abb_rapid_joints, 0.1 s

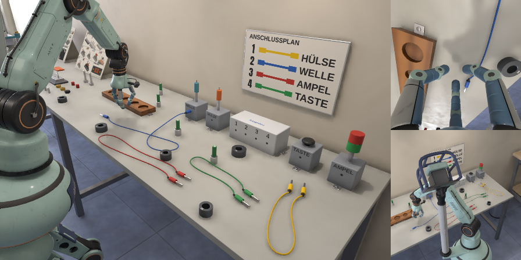R joints -47 31 99 -6 42 -137, 343 392 77, 2 6 -100, -99 -14 -2, 31, tips 0 -24 147, 20 12 146, -20 11 146. Torso joints 280. Base. Camera 125 -863 574, 38 80 -46, 91 -43 0
MoveAbsJ [-47.0,30.9,98.9,-5.7,41.9,-137.4], vmax, fine, tool0;
g_MoveTo 30.6;
Set_thumb [0.0,-23.6,146.9];
Set_index [20.3,11.7,146.4];
Set_middle [-20.0,11.1,146.2];
Set_torso [280.0];
Set_base [0.0,0.0,0.0];

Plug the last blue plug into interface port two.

MoveAbsJ [-53.2,31.8,98.5,-7.4,44.6,-143.4], vmax, fine, tool0;
g_MoveTo 30.5;
Set_thumb [0.0,-23.7,146.9];
Set_index [20.0,11.6,146.3];
Set_middle [-19.4,11.2,146.2];
Set_base [0.2,0.1,0.0];
